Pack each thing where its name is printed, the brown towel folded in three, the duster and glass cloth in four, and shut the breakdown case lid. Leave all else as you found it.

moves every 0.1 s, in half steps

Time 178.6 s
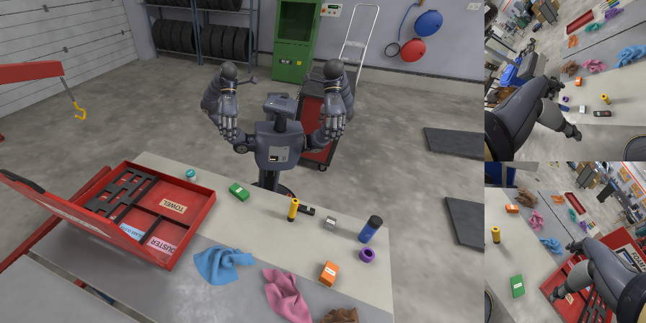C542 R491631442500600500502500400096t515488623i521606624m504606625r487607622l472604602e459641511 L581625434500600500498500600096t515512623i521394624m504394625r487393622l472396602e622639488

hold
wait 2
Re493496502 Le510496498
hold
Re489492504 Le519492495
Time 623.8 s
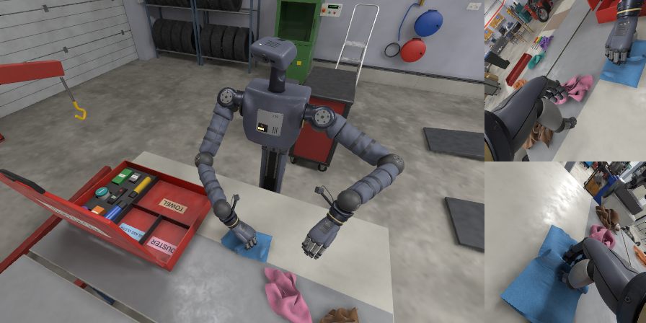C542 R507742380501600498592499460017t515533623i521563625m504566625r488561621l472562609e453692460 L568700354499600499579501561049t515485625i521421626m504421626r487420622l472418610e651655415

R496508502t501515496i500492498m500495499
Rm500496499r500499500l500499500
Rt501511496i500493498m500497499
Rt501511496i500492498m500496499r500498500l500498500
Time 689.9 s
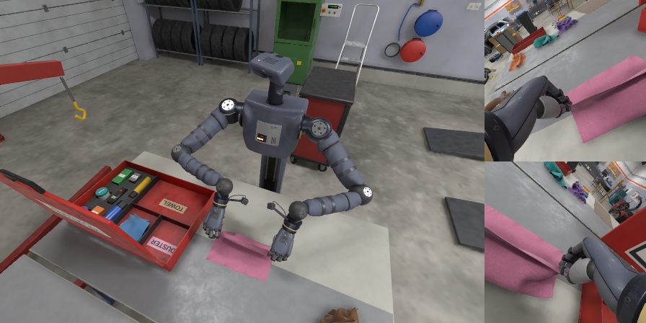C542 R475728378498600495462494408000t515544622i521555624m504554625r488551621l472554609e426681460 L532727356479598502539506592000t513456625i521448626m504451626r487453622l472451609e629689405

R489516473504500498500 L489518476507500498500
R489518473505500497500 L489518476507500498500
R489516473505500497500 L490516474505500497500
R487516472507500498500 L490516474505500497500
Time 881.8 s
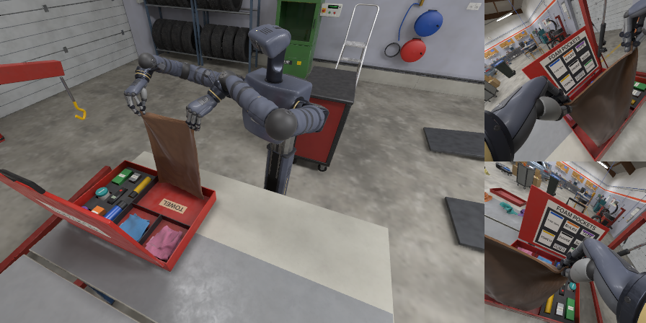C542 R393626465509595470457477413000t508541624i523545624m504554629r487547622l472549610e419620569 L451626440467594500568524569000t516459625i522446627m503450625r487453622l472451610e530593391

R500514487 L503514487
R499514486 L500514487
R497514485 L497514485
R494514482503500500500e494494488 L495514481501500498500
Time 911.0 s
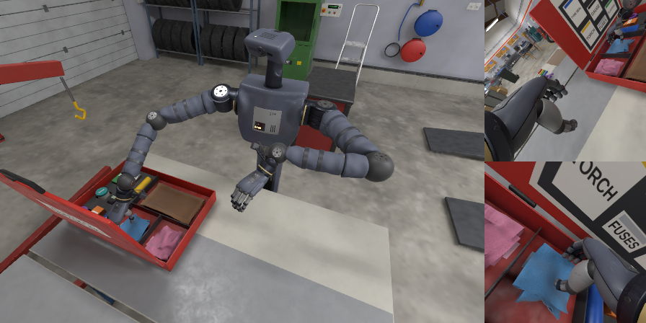C542 R369732390500600500461500408049t514515624i521579625m504579625r487579622l472581609e400644478 L502669380486599490580517557059t515490624i521416625m504416625r487415622l472413609e607623378

R498524499 L482480491499514502500
R500516500 L489486491500508500500
R500508500 L494492495500504500500
R500504500
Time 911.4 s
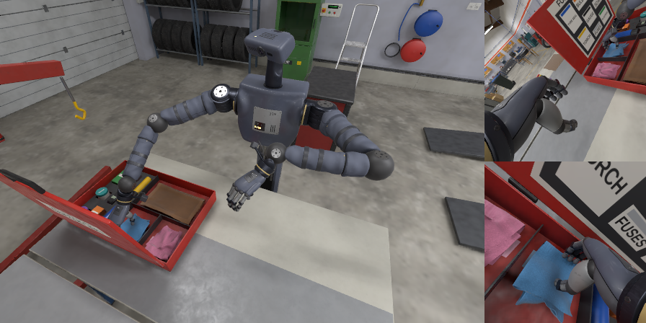C542 R369735390500600500461500408049t514515624i521579625m504579625r487579622l472581609e401647476 L500666379486598490583517553059t515490624i521416625m504416625r487415622l472413609e606621378

L500498500
hold
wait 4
L502502501
hold
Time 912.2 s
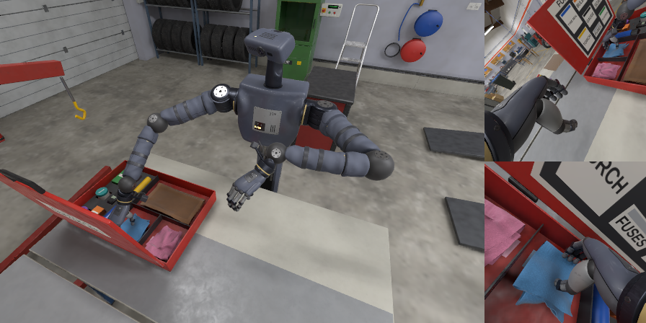C542 R369735389500600500461500408049t514515624i521579625m504579625r487579622l472581609e401647476 L500666379485598490583517553059t515490624i521416625m504416625r487415622l472413609e606621378

hold
hold
R500496503t501500500
R501492506t501501500r500497500l500497500e495488503
R502486510t501507500i500497500m501498500r500494500l500494500
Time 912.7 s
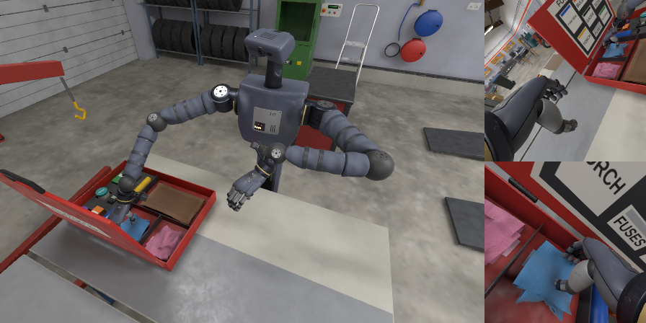C542 R369734390500600500461500408049t515515624i521579625m504579625r487578622l472580609e401646477 L500666379485598490583517553059t515490624i521416625m504416625r487415622l472413609e606621378

R506480512t500503500m500497500r500497500l500497500
R507480516500498500500t500504500m500498500r500496500l500496500
R506480521t500510498i500494499m500496499r500498500l500498500
R507484523t500501500i500499500m500499500
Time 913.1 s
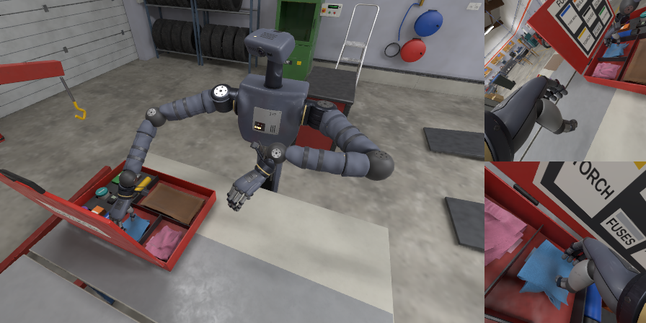C542 R370730393500600500462500408039t515521624i521575625m504576625r487573622l472575609e399642482 L500666379485598490583517553059t515490624i521416625m504416625r487415622l472413609e606621378

R509490528t500506500i500496500m500497500r500498500l500498500
R510496529t500498501
R510498532t500502500i500498500m500499500r500498500l500498500
R509500530t500509498i500495499m500497499
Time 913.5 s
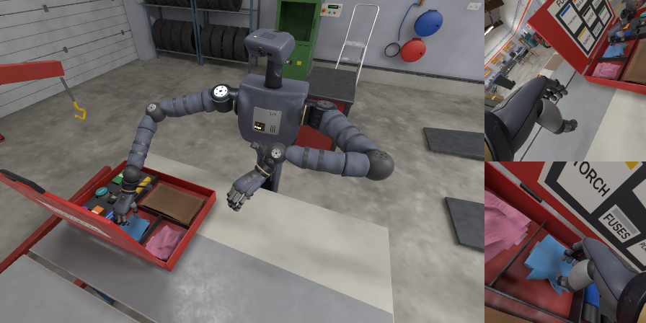C542 R372729401500600500462500408033t515524624i521571625m504573625r487571622l472573609e398640488 L500666379485598490583517553059t515490624i521416625m504416625r487415622l472413609e606621378

R509502528t499500500i499500500m500500501r500498500l500498500
R508508522t500504499i500497500m500498500r500499500
R507512513t500495501i500501500m500498500
R504516508t500503500i500498500m500499500
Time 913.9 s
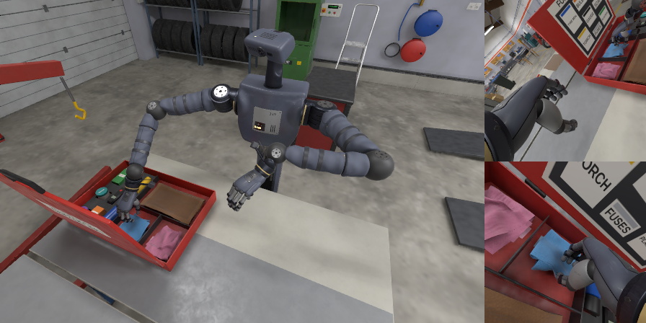C542 R373731405500600500462500408028t515527624i521569625m504571625r487570622l472572609e397639492 L500666379485598490583517553059t515490624i521416625m504416625r487415622l472413609e606621378

R502520504t501510498i500495499m500498499
R502520504t500501500i500500501m500499500
R502518504t500494501
R500512503i500503501
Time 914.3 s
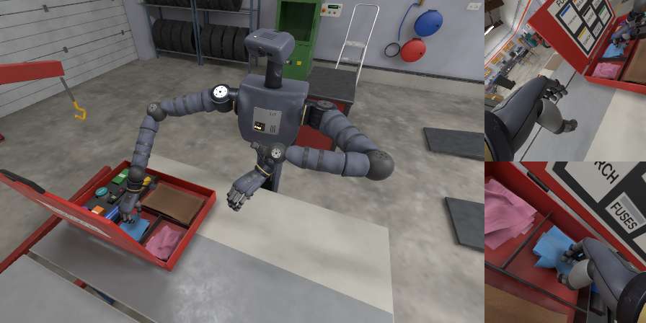C542 R374735405500600500462500408027t515527624i521568626m504570625r487570622l472572609e398641492 L500666379485598490583517553059t515490624i521416625m504416625r487415622l472413609e606621378

R500508500
R500504500
hold
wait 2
R500502500
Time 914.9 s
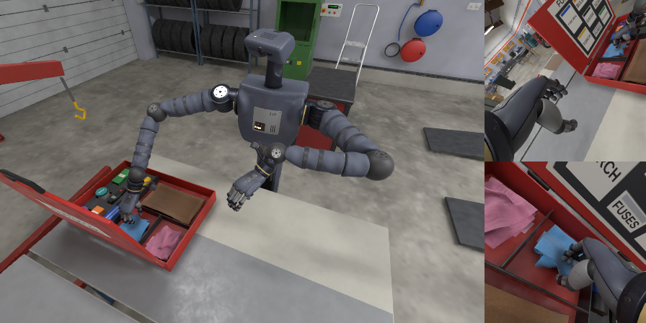C542 R374736405500600500462500408030t515525624i521569626m504570625r487570622l472572609e398641491 L500666379485598490583517553059t515490624i521416625m504416625r487415622l472413609e606621378

R500506500
R500510500
R500510500502502501500
R502508501
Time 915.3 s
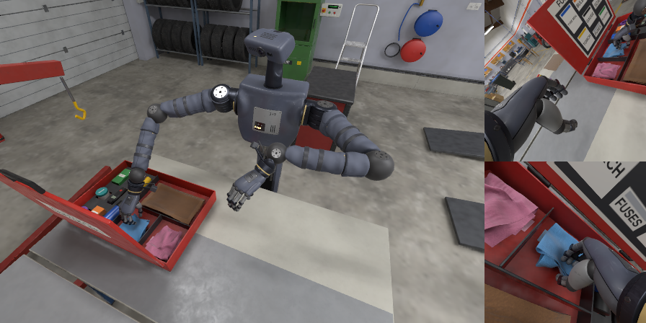C542 R373738406500600500461500408030t515525624i521569626m504570625r487570622l472572609e398642490 L500666379485598490583517553059t515490624i521416625m504416625r487415622l472413609e606621378

R503506500500500500500
R501504498
R500504500i500501499
R500506500
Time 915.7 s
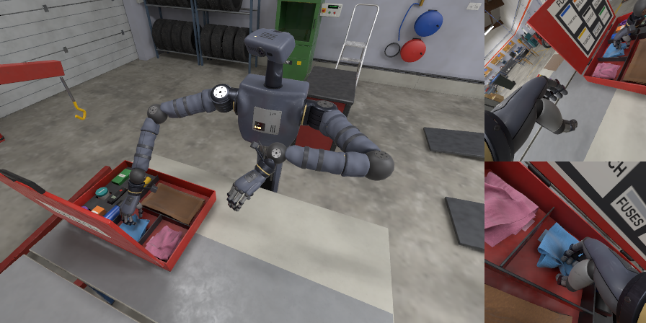C542 R374739405500600500461500408030t515525624i521569625m504570625r487570622l472572609e398643490 L500666379485598490583518553059t515490624i521416625m504416625r487415622l472413609e606621378

hold
R500506500
R499506502i501501501
hold
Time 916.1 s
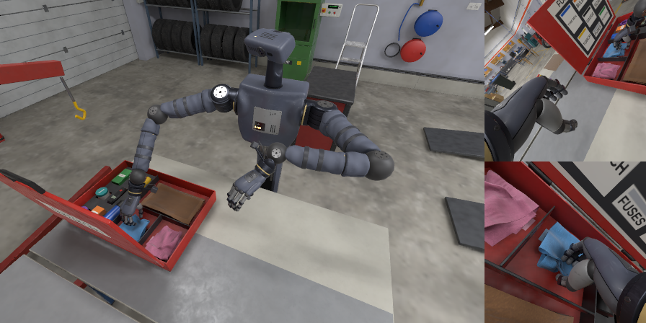C542 R374739405500600500461500408030t515524624i521569625m504569625r487570622l472572609e398643489 L500666379485598490583518553059t515490624i521416625m504416625r487415622l472413609e606621378

R500506500
R500508500i500502501m500500501
R502510501
R500500500
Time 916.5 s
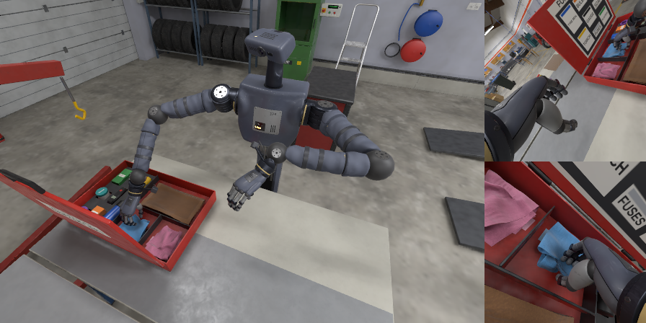C542 R374740405499600500461499408029t515524624i521568625m504569625r487570622l472572609e398644489 L500666379485598490583518553059t515490624i521416625m504416625r487415622l472413609e606621378

hold
hold
Ri500502500
hold
Rm500501500
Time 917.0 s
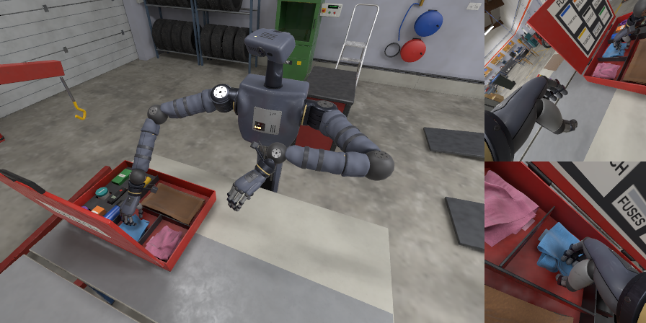C542 R374739405500600500461500408030t515524624i521570625m504569626r487570622l472572609e398643489 L500666379485598490583518553059t515490624i521416625m504416625r487415622l472413609e606621378

hold
R502504501499500502500
R500504503496500502500
R500504503493500502500
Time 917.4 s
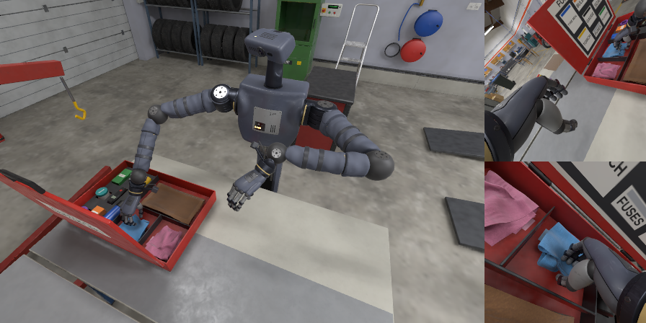C542 R374739405499600498461497408030t515524624i521570625m504569625r487570622l472572609e398644490 L500666379485598490583518553059t515490624i521416625m504416625r487415622l472413609e606621378

R500504503489500504500
R502504504489500504500
R503504503490500502500i500501500
R500504500493500502500
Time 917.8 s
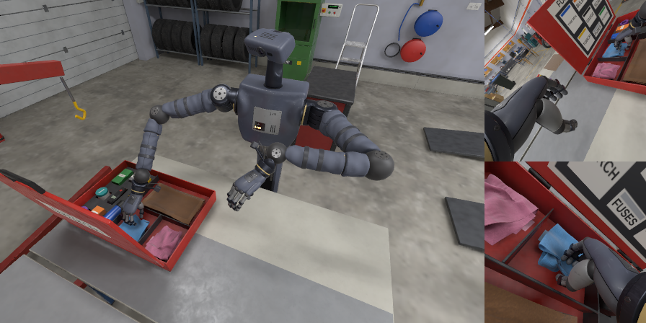C542 R374740406496600491462490408031t515524624i521570625m504570625r487570622l472572609e399646494 L500666379485598490583518553059t515490624i521416625m504416625r487415622l472413609e606621378

hold
R500504500
hold
Ri500500501
Rt500501500i500499500m500499500r500495500l501495500
R498502499t500508499i500496499m500498500r500494500
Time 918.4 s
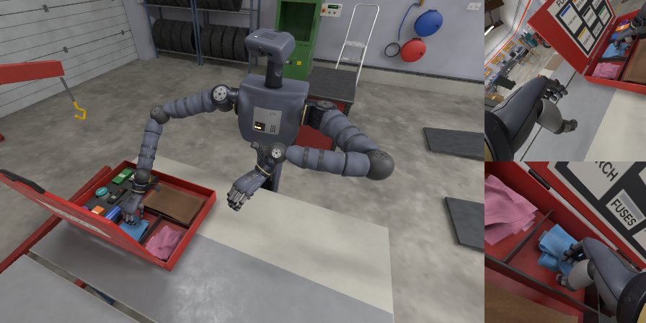C542 R374740406496599489462489408030t515525624i521570626m504570625r487569622l472570609e399647495 L500666379485598490583518553059t515490624i521416625m504416625r487415622l472413609e606621378

R498502496501500498500t501514497i500493498m500496499l500495500
Rt502518495i500490498m500494499
R500502497503500500500m500495499r500498500l500498500
R498502499t501510497i500493498m500495499r500497500l500498500
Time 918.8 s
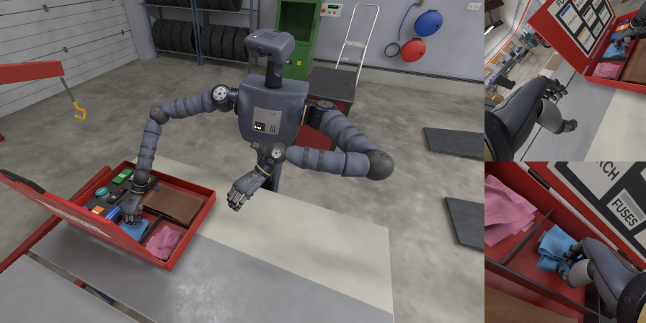C542 R374740405496599490462489408009t517539621i521562624m504565624r487564622l472566609e399646493 L500666379485598490583517553059t515490624i521416625m504416625r487415622l472413609e606621378

R498502499504500498500i500494498r500497500l500497500
R500502497t500506499m500497500r500497500l500497500
R498502496503500500500t500506498i499495499m500497499
R498502496503500500500i499494499m500497500r500498500l500498500
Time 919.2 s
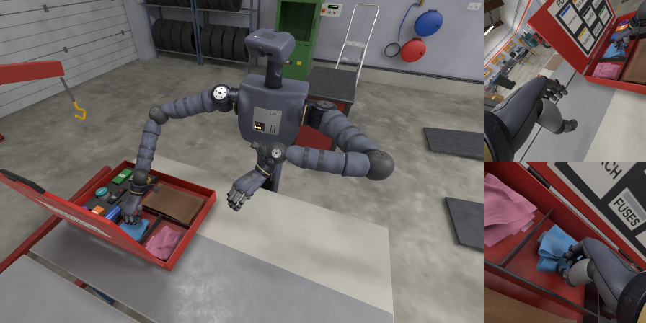C542 R373740404497600493461492408003t517543621i521560623m504561624r487560622l472562609e399645492 L500666379485598490583518553059t515490624i521416625m504416625r487415622l472413609e606621378

Rt500507498r500498500l500498500
R498502496503500497500i500494499m500497500r500498500l500498500
R498502496504500498500t500508497i500493498r500498500l500498500
Rt500509497m500496499r500497500l500498500
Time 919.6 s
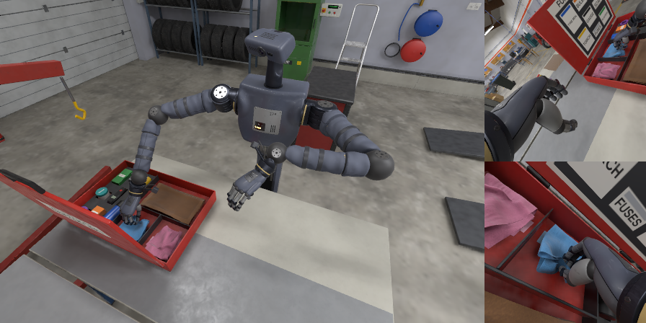C542 R373740404498600494461494408001t517542621i521559624m504559624r487558622l472560609e399644490 L500666379485598490583518553059t515490624i521416625m504416625r487415622l472413609e606621378

Rt500510496i500492498l500498500
R498504499501500498500
Rr500499500
Rm501496499r500499500l500499500
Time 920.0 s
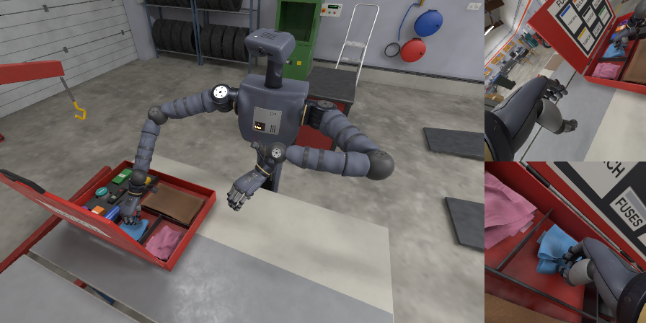C542 R373740404498600495461495408001t517542621i521558625m504558624r487556622l472558609e399644489 L500666379485598490583518553059t515490624i521416625m504416625r487415622l472413609e606621378

Rt501511496
R500502500i500492497r500499500
R500500500l500499500
R500496497r500499500
R500492497500498500500t500512495i499491497
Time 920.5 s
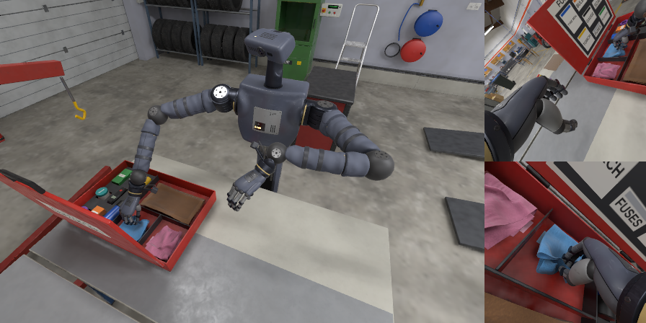C542 R373740404498600496461495408000t517542622i521558625m504558624r487555622l472557609e398644489 L500666379485598490583518553059t515490624i521416625m504416625r487415622l472413609e606621378

R500488500m500496498
R500484500
R500482497499500502500
R498480496496500502500m500496499
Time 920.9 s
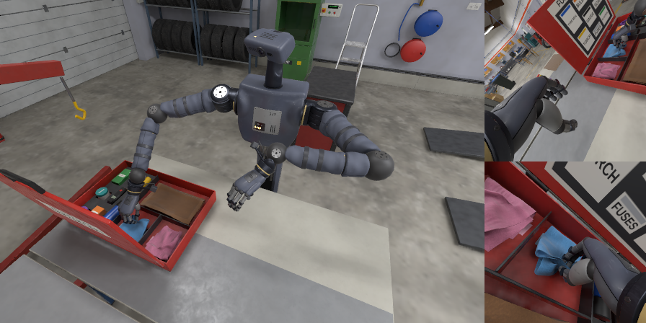C542 R373736403498600495462495408000t517542622i521558625m504558624r487554622l472556609e398642490 L500666379485598490583517553059t515490624i521416625m504416625r487415622l472413609e606621378

R500478497496500502500
R500478497496500502500l501499500
R498478496494500501500m500495498r500499500
R500480497494500501500
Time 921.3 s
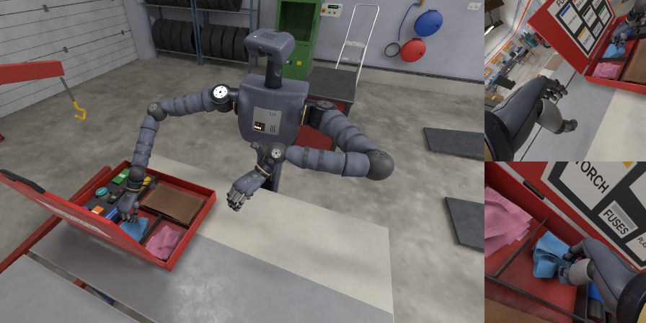C542 R372732402497600492462491408000t517542622i521558625m504557625r487554622l473555609e398641493 L500666379485598490583517553059t515490624i521416625m504416625r487415622l472413609e606621378

R500478497496500502500
R500478497496500502500
R498480496496500502500
R500486497496500502500
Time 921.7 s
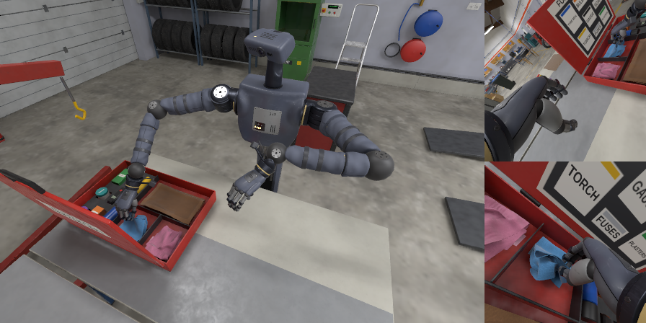C542 R372727402495599488462488408000t517542622i521558625m504557625r487553622l473555609e397639495 L500666379485598490583517553059t515490624i521416625m504416625r487415622l472413609e606621378

hold
R500498500
hold
hold
hold
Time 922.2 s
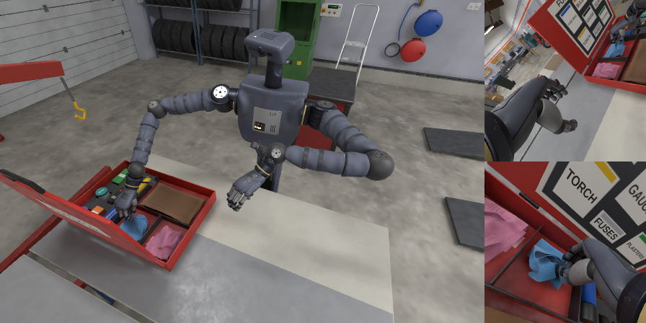C542 R372726401495599487462486408000t517542622i521558625m504557625r487553622l473555609e397639496 L500666379485598490583517553059t515490624i521416625m504416625r487415622l472413609e606621378

R499496502
R499494502
R496492502
R494490501
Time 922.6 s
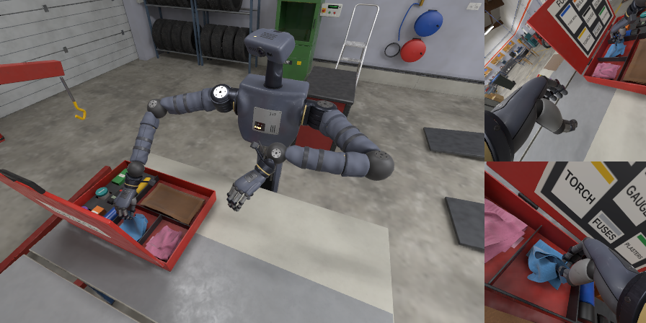C542 R371725401495599487462486408000t517542622i521558625m504557625r487553622l473555609e397639496 L500666379485598490583517553059t515490624i521416625m504416625r487415622l472413609e606621378

R494488501
R494488501
R494488501
R494488501
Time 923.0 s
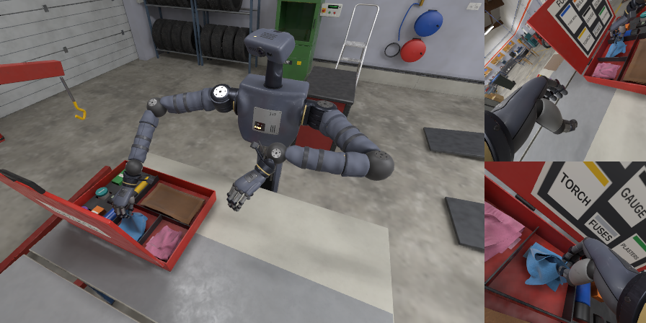C542 R370722402495599487462486408000t517542622i521558625m504557625r487553622l473555609e397637497 L500666379485598490583517553059t515490624i521416625m504416625r487415622l472413609e606621378

R494490501500502500500
R497494500
hold
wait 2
R502502501
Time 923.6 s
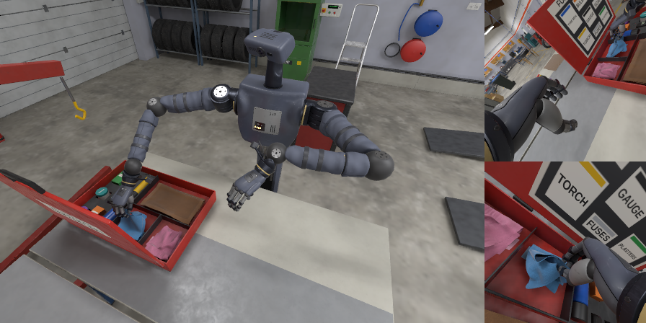C542 R369721402495599487462486409000t517542622i521558625m504557625r487553622l473555609e397637497 L500666379485598490583517553059t515490624i521416625m504416625r487415622l472413609e606621378

R504504501
R510506500
R513510500
R513512500
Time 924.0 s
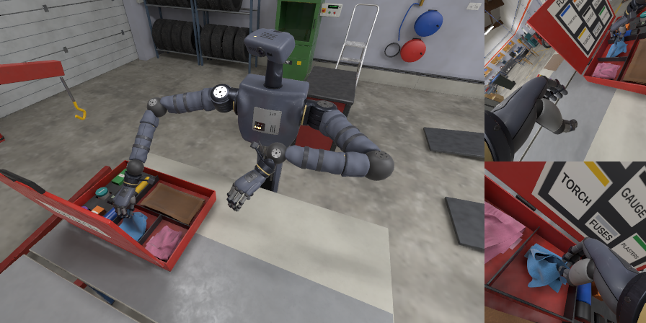C542 R371723402495599487462486409000t517542622i521558625m504557625r487553622l473555609e397638497 L500666379485598490583517553059t515490624i521416625m504416625r487415622l472413609e606621378

R513512500
R513510500
R514510501
R514510501
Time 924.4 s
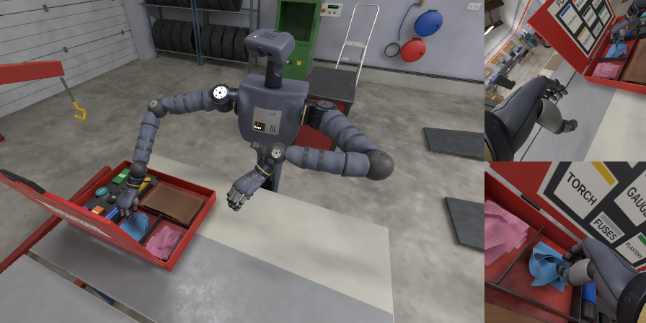C542 R374725402495599487462486409000t517542622i521558625m504557625r487553622l473555609e397639497 L500666379485598490583517553059t515490624i521416625m504416625r487415622l472413609e606621378

R512512502
R509512502
R507514503
R506514505
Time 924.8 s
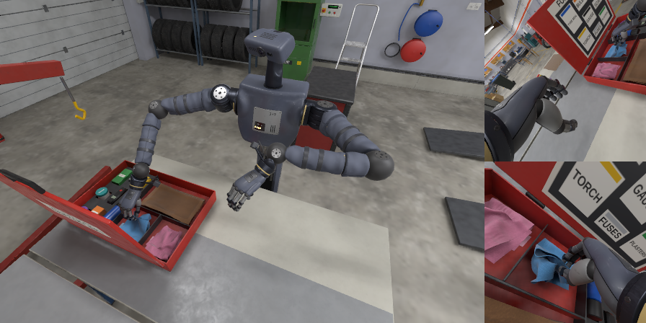C542 R376729402495599487462486409000t517542622i521558625m504557625r487553622l473555609e398641497 L500666379485598490583517553059t515490624i521416625m504416625r487415622l472413609e606621378

R505512507
R505512507
R506512505
R506512505
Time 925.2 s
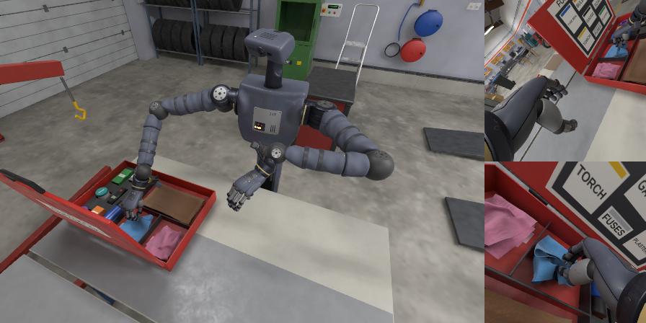C542 R377731404495599488462486409000t517542622i521558625m504557625r487553622l473555609e398642498 L500666379485598490583517553059t515490624i521416625m504416625r487415622l472413609e606621378

R505512504
R505510504
R503506503
hold
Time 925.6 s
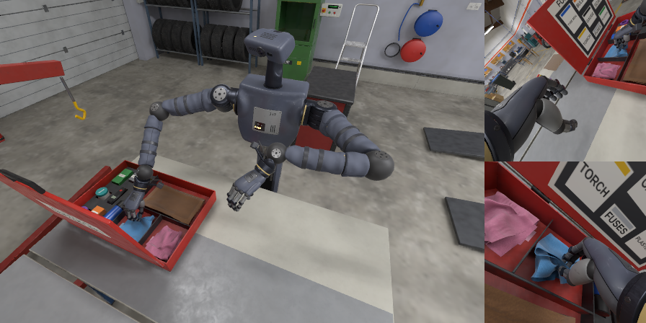C542 R378733404495599487462486409000t517542622i521558625m504557625r487553622l473555609e398643498 L500666379485598490583517553059t515490624i521416625m504416625r487415622l472413609e606621378

hold
R500500500
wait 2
R500502500504500498500
R498502499511500496500
R495502496519500492500
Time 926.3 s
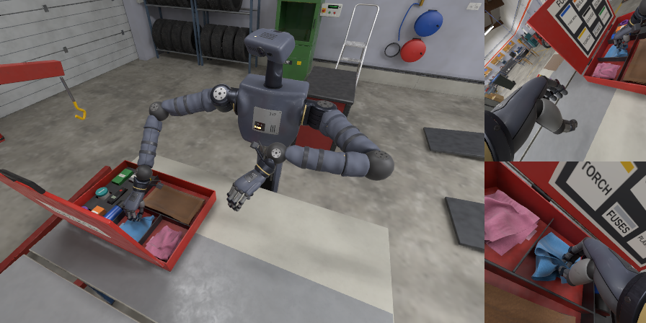C542 R378734404496600491461490408000t517542622i521558625m504557625r487553622l473555609e398643496 L500666379485598490583518553059t515490624i521416625m504416625r487415622l472413609e606621378

R494502495527500489500e495476449
R495502496530498488500
R497502495527498489500
R498504496519500492500
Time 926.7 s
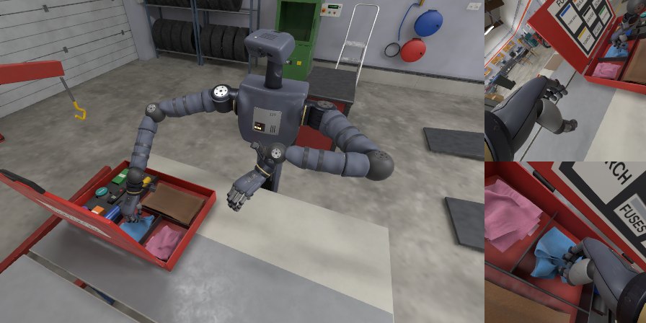C542 R377734404505599511462512408000t517542622i521558625m504557625r487553622l473555609e398639486 L500666379485598490583517553059t515490624i521416625m504416625r487415622l472413609e606621378

R497506497508500496500
R497508497
R494508498
R494508495
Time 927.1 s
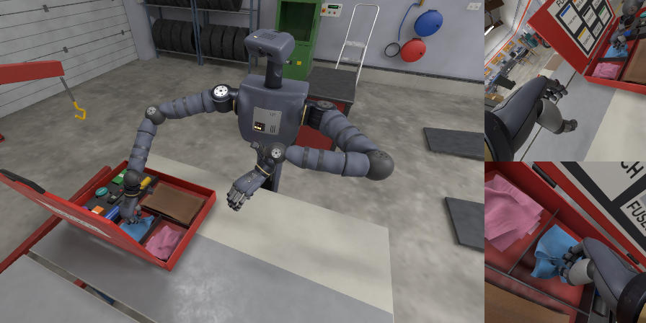C542 R376736404507599515462516409000t517542622i521558625m504557625r487553622l473555609e398641483 L500666379485598490583518553059t515490624i521416625m504416625r487415622l472413609e606621378

R495508496
R495508496
R495508496
R497506497
